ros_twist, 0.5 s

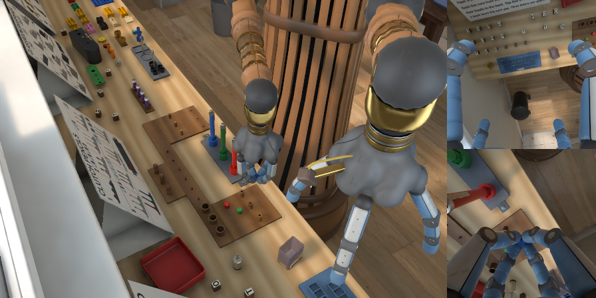R 560 68 92, 1 0 -100, 42 91 1, 9, tips 0 -15 178, 15 -1 178, 1 14 178, -13 0 178. L 849 360 440, 0 0 -100, 0 -100 0, 195, tips 0 110 179, 110 0 179, 0 -110 179, -110 0 179. Camera 1302 361 1020, -61 -33 -72, -45 89 -2

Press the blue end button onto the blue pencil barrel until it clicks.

right_twist: {linear: {x: -0.078, y: -0.131, z: 0.178}, angular: {x: 0.00, y: -0.01, z: 0.40}}
right_gripper: {position: 0.000}
right_thumb: {thumb_x: 0.000, thumb_y: 0.000, thumb_z: 0.000}
right_index: {index_x: 0.000, index_y: 0.000, index_z: 0.000}
right_middle: {middle_x: -0.001, middle_y: 0.002, middle_z: 0.002}
right_ring: {ring_x: 0.000, ring_y: 0.000, ring_z: 0.000}
left_twist: {linear: {x: 0.000, y: 0.000, z: 0.000}, angular: {x: 0.00, y: 0.00, z: 0.00}}
left_gripper: {position: 0.195}
left_thumb: {thumb_x: 0.000, thumb_y: 0.000, thumb_z: 0.000}
left_index: {index_x: 0.000, index_y: 0.000, index_z: 0.000}
left_middle: {middle_x: 0.000, middle_y: 0.000, middle_z: 0.000}
left_ring: {ring_x: 0.000, ring_y: 0.000, ring_z: 0.000}
